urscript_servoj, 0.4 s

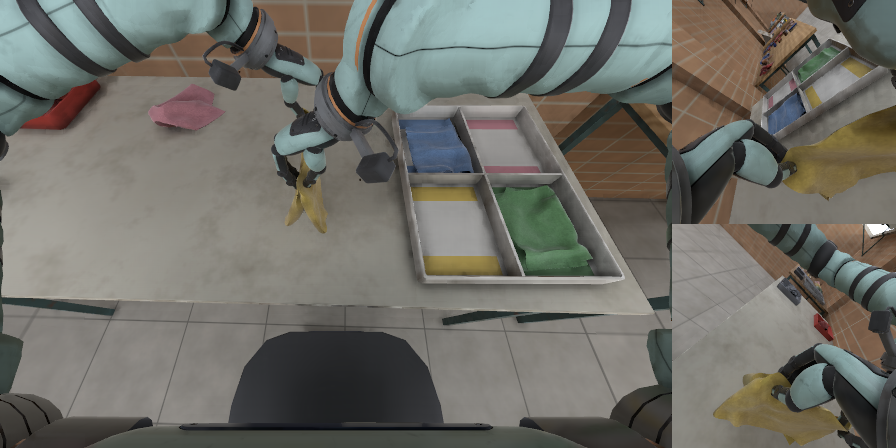R joints 108 50 -69 120 109 -67 41, 400 45 184, 0 0 -100, 25 97 0, 0, tips 13 37 102, 19 49 105, 3 51 105. L joints 96 57 -60 100 121 -75 16, 534 48 186, 0 0 -100, -34 94 0, 0, tips 13 -37 102, 15 -48 105, 4 -48 104. Torso joints 158. Base. Head 0 49. Camera 192 -1 450, 46 0 -89, 0 -100 0
servoj([1.8839, 0.8674, -1.2007, 2.1012, 1.9038, -1.1641, 0.7240]) # right
rq_move(253) # right
set_thumb([0.013, 0.037, 0.102]) # right
set_index([0.019, 0.049, 0.105]) # right
set_middle([0.003, 0.051, 0.105]) # right
servoj([1.6803, 0.9921, -1.0522, 1.7477, 2.1040, -1.3115, 0.2766]) # left
rq_move(255) # left
set_thumb([0.013, -0.037, 0.102]) # left
set_index([0.015, -0.048, 0.105]) # left
set_middle([0.004, -0.048, 0.104]) # left
set_torso([0.158])
set_base([0.000, 0.000, 0.0000])
set_head([0.0003, 0.8493])

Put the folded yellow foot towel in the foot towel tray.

servoj([1.8849, 0.8550, -1.2044, 2.0866, 1.9049, -1.1658, 0.7196]) # right
rq_move(255) # right
set_thumb([0.016, 0.054, 0.094]) # right
set_index([0.017, 0.036, 0.099]) # right
set_middle([0.004, 0.044, 0.102]) # right
servoj([1.6723, 0.9950, -1.0490, 1.7385, 2.1080, -1.3109, 0.2624]) # left
rq_move(254) # left
set_thumb([0.016, -0.055, 0.093]) # left
set_index([0.016, -0.033, 0.098]) # left
set_middle([0.004, -0.043, 0.102]) # left
set_base([-0.035, -0.087, -0.0011])
